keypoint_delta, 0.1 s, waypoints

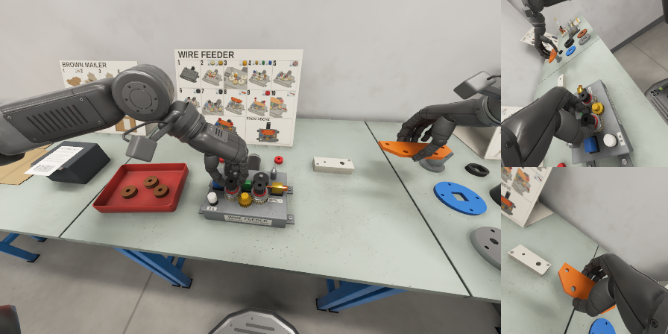R 382 275 326, -9 100 1, 9 0 100, 47, tips 15 16 124, 21 78 125, 4 77 125, -13 77 122, -27 74 109. L -50 296 246, 0 100 0, -100 0 -4, 11, tips 16 -28 124, 16 -63 126, 7 -45 62, -10 -43 56, -22 -42 51. Base. Head 8 35. Camera 394, -2 71 70, 100 3 0

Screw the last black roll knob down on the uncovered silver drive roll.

R499500500503501515500500486t501521496i501489499m500493498r500497500l500500500 L500501500511500497488500503t501485496i502516494m500500500r500501500l501501501 B500500500 E501502
